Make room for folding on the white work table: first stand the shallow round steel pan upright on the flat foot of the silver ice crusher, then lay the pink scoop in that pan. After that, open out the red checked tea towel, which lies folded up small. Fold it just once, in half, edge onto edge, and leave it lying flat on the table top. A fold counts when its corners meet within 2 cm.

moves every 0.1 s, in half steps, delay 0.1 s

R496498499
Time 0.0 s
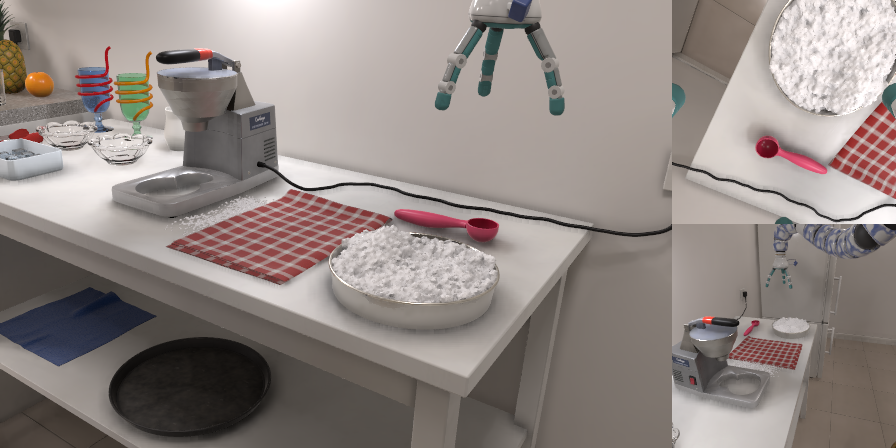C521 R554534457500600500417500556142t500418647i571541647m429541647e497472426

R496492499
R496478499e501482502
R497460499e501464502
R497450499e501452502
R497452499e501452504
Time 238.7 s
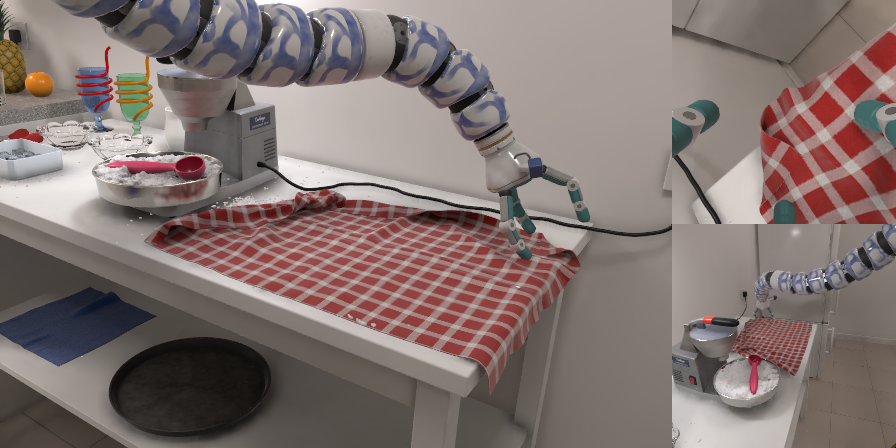C521 R583588476553583483422556530103t500442647i552531647m449530647e484523459

R428494468517536524500e487486492
R428496470519538525500
R428498470519538525500
R428498470519536525500
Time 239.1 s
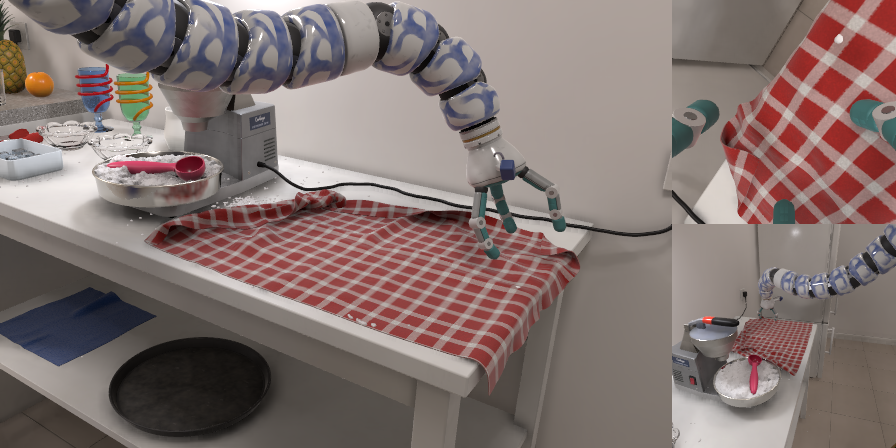C521 R571588470539590483424542550102t500441647i551530647m449530647e481522457

R428500470517536526500
R430504469517534524500
R429510472515534524500
R429512472516532522500
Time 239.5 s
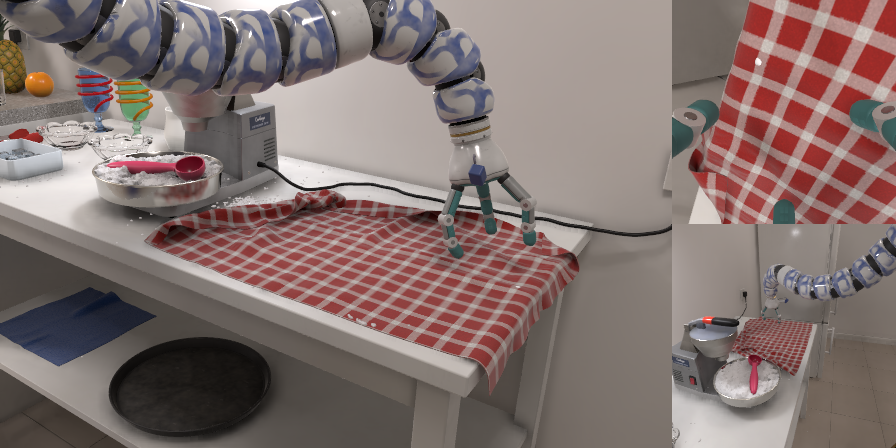C521 R560588466524596487431527567102t500441647i551530647m449530647e478522455

R429512472516532522500
R426514470515532520500e482500479
R427514472515532520500e481502481
R432512475515530518500
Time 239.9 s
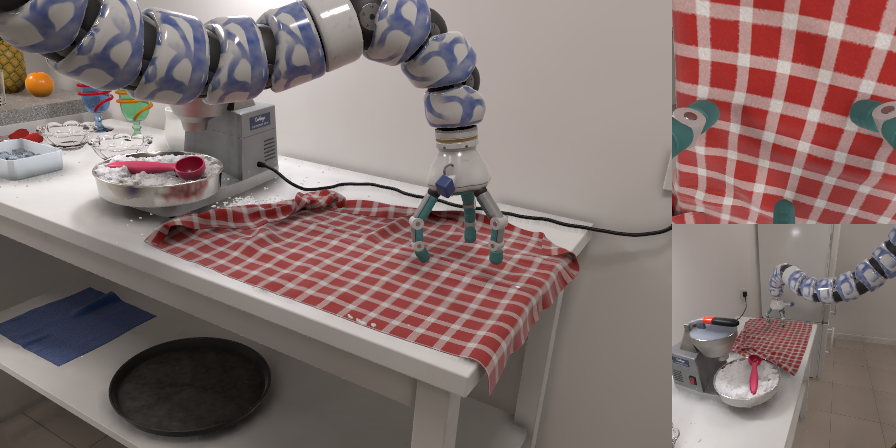C521 R548591461511599493442513581102t500441647i551530647m449530647e474523452

R439514477513526519500
R454520482510520516500
R469528485506514511500
R482534491e500510487
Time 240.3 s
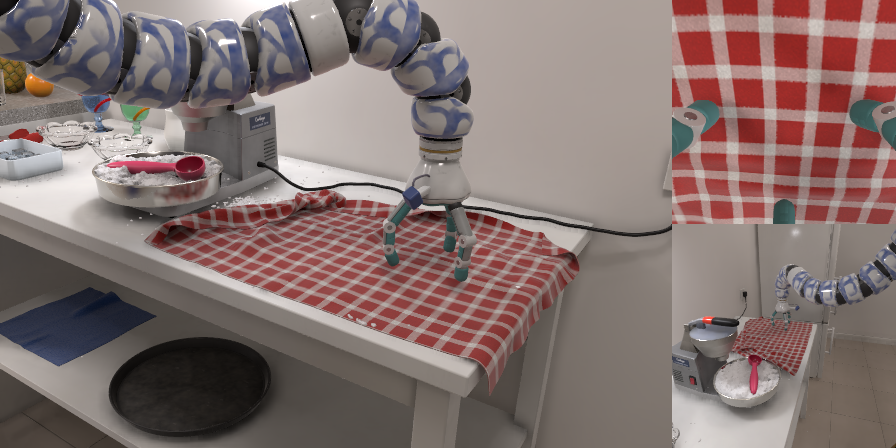C521 R539594458502600499454502589102t500441647i551530647m449530647e472525449

R490534497e503506490
R494524500e501502496
R494512500e501500497
hold
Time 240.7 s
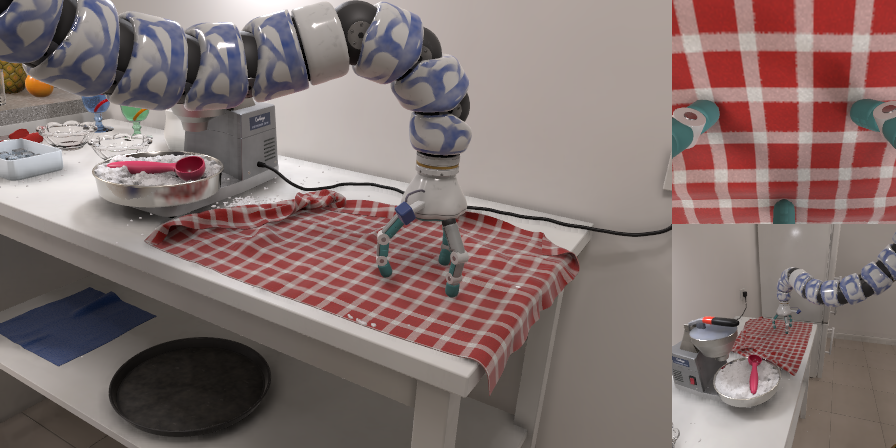C521 R538598457500600500455500590102t500441647i551529646m449529646e472525448

hold
hold
Rm500501501
R499512492t500500499i499501501
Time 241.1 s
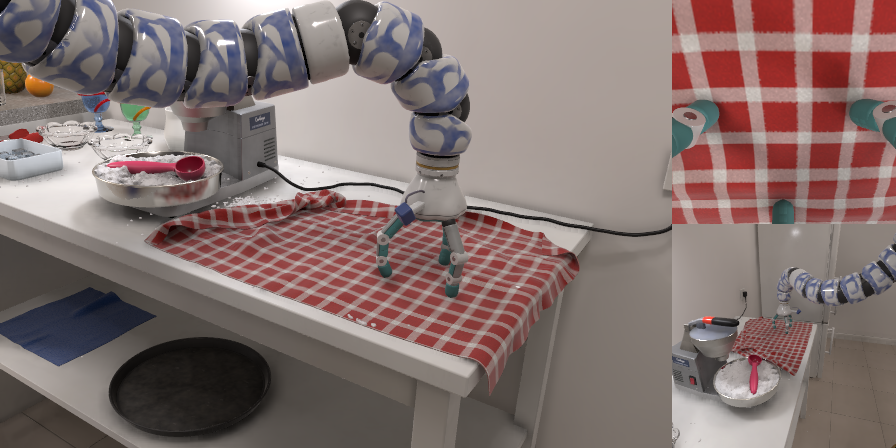C521 R538598457500600500455500589102t500441647i551529646m449529646e472525448

R508512480
R519512464
R528510448t500499500m500499501
R536510439m501497501
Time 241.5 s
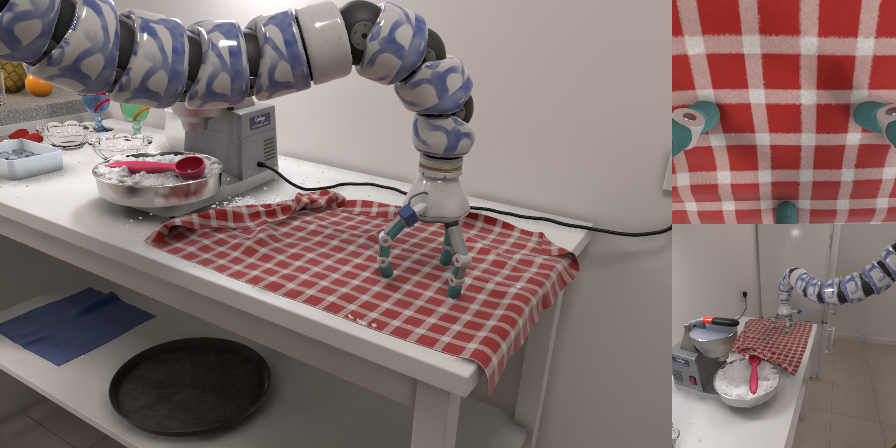C521 R540598455500600501455499589105t500443646i552533646m448533646e475525445

R538510434i498496501m502496501
R537510436t500497500i498495501m502495501
R532510445t500501501i497495501m503495501
R524510458t500505501i492493501m508492501
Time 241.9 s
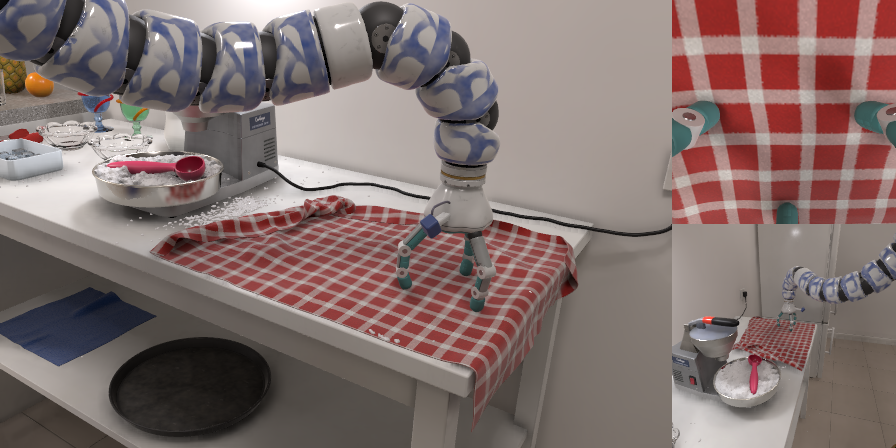C521 R546598445500600501455499590105t500442646i552532646m447533646e481525438

Rt500510500i487490500m513490500
R502512487t500508500i487490500m513491500
Ri492494500m508494500
Rt500503500m504497500
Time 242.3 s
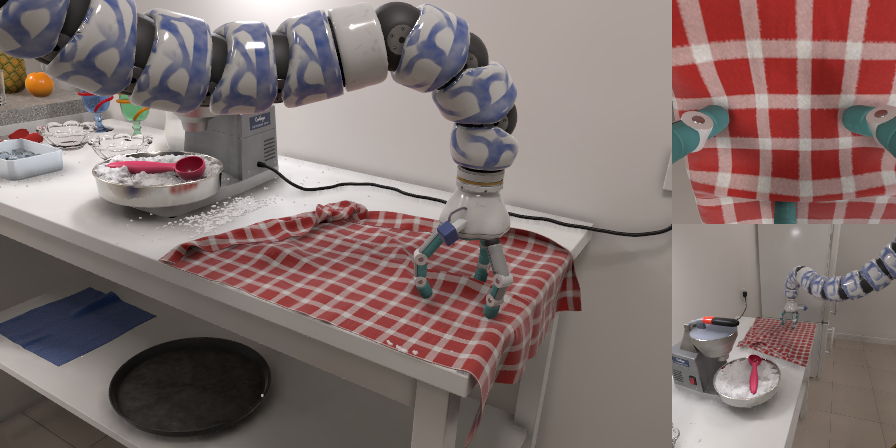C521 R549598441500600500456500590083t500450646i542525646m457526646e483524436

Rt500505499i496496500m504497500
Rt500504500i497497501m503497501
Rt500504500i496497501
Ri497497501
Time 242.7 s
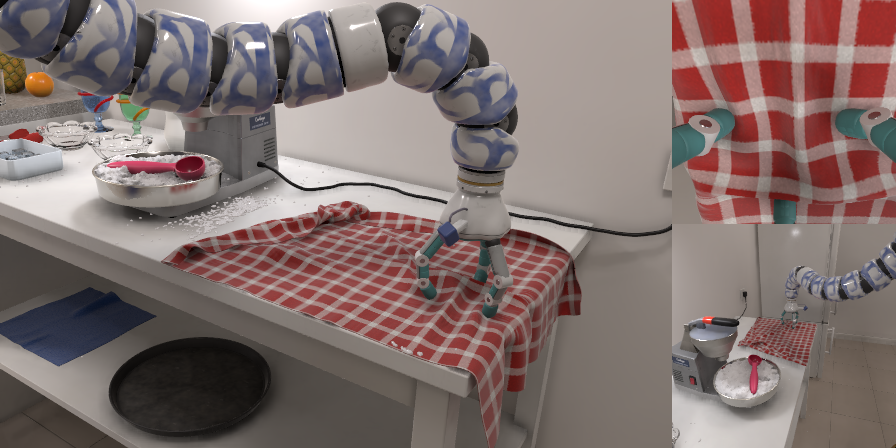C521 R549598441500600500455500590079t500454646i541525646m458525646e483524435

hold
Ri498498500
Rm502498500
hold
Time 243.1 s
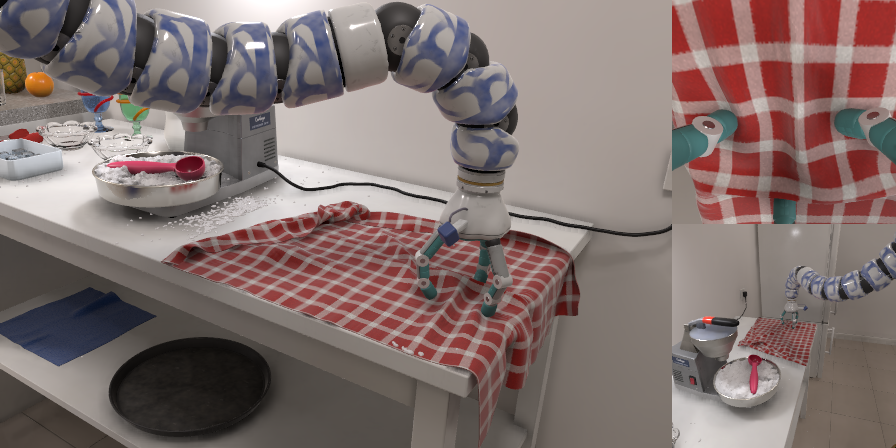C521 R549598441500600501455500590078t500455646i541524646m458525646e483524435

hold
Rm501499501
hold
hold
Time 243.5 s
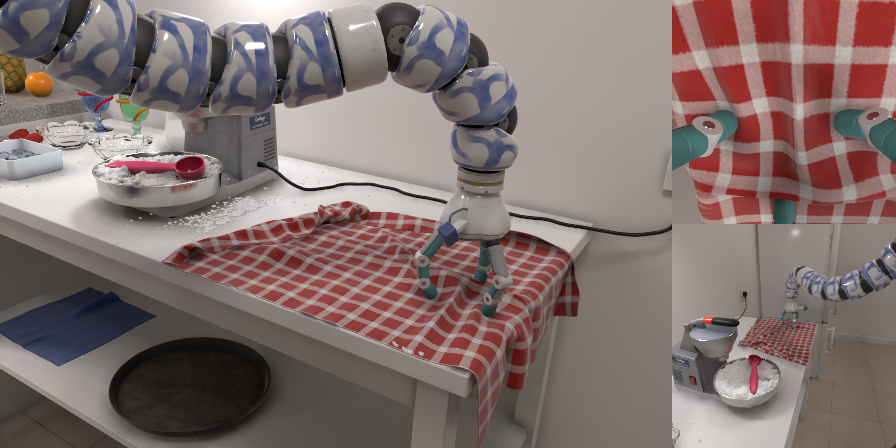C521 R549598441500600500455500590078t500455646i540524646m458525646e483524436

hold
hold
hold
hold
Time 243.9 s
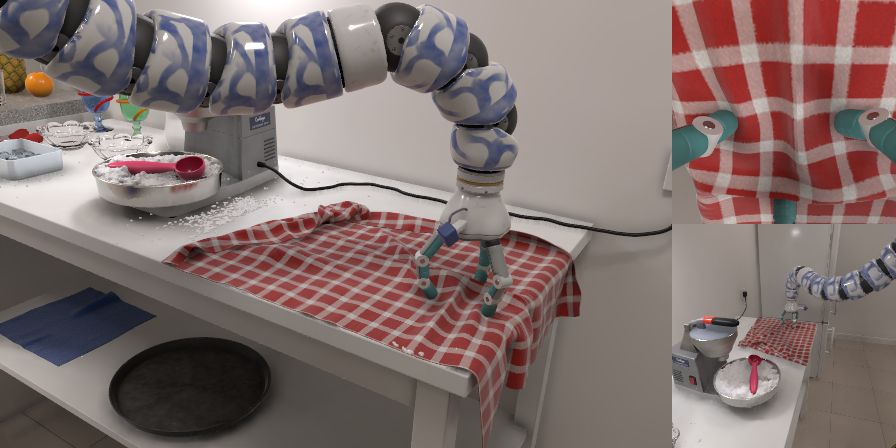C521 R549598441500600500455500590078t500455646i540524646m458525646e483524436

hold
hold
hold
hold
